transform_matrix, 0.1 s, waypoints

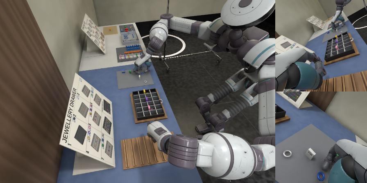R 682 -253 0, 0 0 -100, 100 -4 0, 17, tips 24 32 133, 26 84 135, 9 54 93. L 815 373 92, 5 -20 -98, -25 95 -20, 0, tips 45 -96 117, 40 -136 150, 7 -50 80. Base. Camera 966 719 742, -17 -71 -68, -96 28 -5
right matrix: 0.040 0.999 0.001 0.682 0.999 -0.040 -0.002 -0.253 -0.002 0.001 -1.000 0.000; gripper: 0.017; thumb: 0.024 0.032 0.133; index: 0.026 0.084 0.135; middle: 0.009 0.054 0.093
left matrix: -0.967 -0.250 0.050 0.815 -0.255 0.947 -0.197 0.373 0.002 -0.203 -0.979 0.092; gripper: 0.000; thumb: 0.045 -0.096 0.117; index: 0.040 -0.136 0.150; middle: 0.007 -0.050 0.080
base: 0.000 0.000 0.000

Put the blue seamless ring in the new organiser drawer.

right matrix: 0.043 0.999 -0.002 0.682 0.999 -0.043 -0.001 -0.253 -0.001 -0.002 -1.000 0.000; gripper: 0.013; thumb: 0.024 0.036 0.133; index: 0.026 0.080 0.135
left matrix: -0.968 -0.248 0.048 0.815 -0.252 0.950 -0.186 0.373 0.001 -0.192 -0.981 0.092; thumb: 0.045 -0.097 0.117; middle: 0.007 -0.050 0.081
base: 0.001 0.000 0.000
